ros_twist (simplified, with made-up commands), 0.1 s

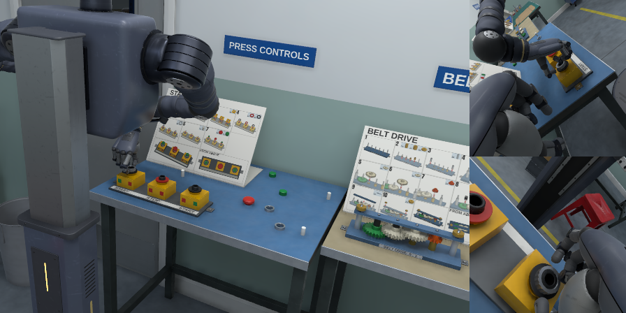R 333 97 59, 0 0 -100, -98 -19 0, 30, tips 16 16 107, 16 78 108, 7 43 74, -10 40 66, -21 39 59. L 398 360 171, -5 -26 -97, 16 95 -26, 19, tips 15 -23 125, 15 -70 125, 6 -43 74, -10 -41 66, -22 -39 59. Camera -843 -676 700, 88 30 -38, 36 -93 8

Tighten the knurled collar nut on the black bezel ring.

right_twist: {linear: {x: 0.003, y: -0.004, z: 0.002}, angular: {x: 0.00, y: -0.03, z: 0.89}}
right_gripper: {position: 0.030}
right_thumb: {thumb_x: 0.000, thumb_y: 0.000, thumb_z: 0.000}
right_index: {index_x: 0.000, index_y: 0.000, index_z: 0.000}
right_middle: {middle_x: 0.000, middle_y: 0.000, middle_z: 0.000}
right_ring: {ring_x: 0.000, ring_y: 0.000, ring_z: 0.000}
right_little: {little_x: 0.000, little_y: 0.000, little_z: 0.000}
left_twist: {linear: {x: 0.000, y: 0.000, z: 0.000}, angular: {x: 0.00, y: 0.00, z: 0.00}}
left_gripper: {position: 0.019}
left_thumb: {thumb_x: 0.000, thumb_y: 0.000, thumb_z: 0.000}
left_index: {index_x: 0.000, index_y: 0.000, index_z: 0.000}
left_middle: {middle_x: 0.000, middle_y: 0.000, middle_z: 0.000}
left_ring: {ring_x: 0.000, ring_y: 0.000, ring_z: 0.000}
left_little: {little_x: 0.000, little_y: 0.000, little_z: 0.000}
